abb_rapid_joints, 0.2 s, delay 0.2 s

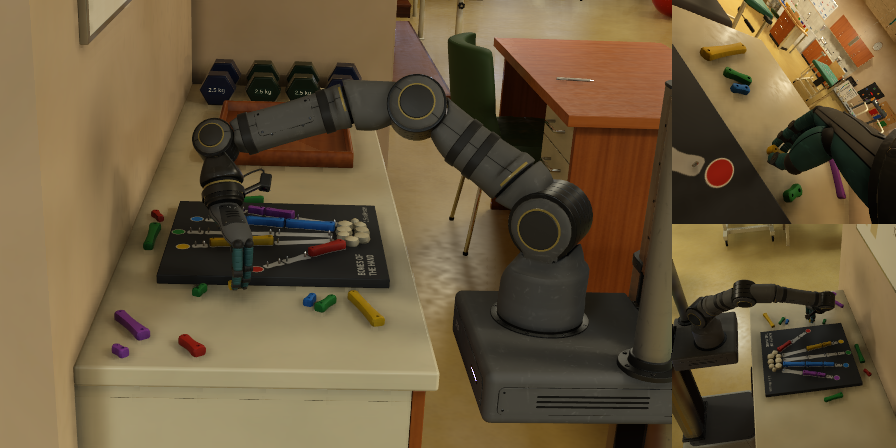R joints 33 52 35 64 11 85 -113, 521 -5 25, -1 7 -100, -25 97 7, 9, tips 13 27 104, 18 47 106, 3 49 105. Torso joints 512. Base. Camera 466 1422 658, -6 -93 -35, -100 5 4
MoveAbsJ [32.7,51.6,35.2,64.4,11.4,85.1,-112.5], vmax, fine, tool0;
g_MoveTo 8.6;
Set_thumb [12.9,26.6,104.3];
Set_index [18.1,46.7,105.6];
Set_middle [3.1,49.0,105.4];
Set_torso [511.6];
Set_base [0.0,0.0,0.0];

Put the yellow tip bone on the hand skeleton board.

MoveAbsJ [33.8,48.7,35.5,64.9,13.2,85.2,-109.2], vmax, fine, tool0;
g_MoveTo 0.0;
Set_thumb [13.8,36.7,100.9];
Set_index [16.9,39.6,103.5];
Set_middle [3.2,45.9,104.2];
Set_base [0.3,0.2,0.0];
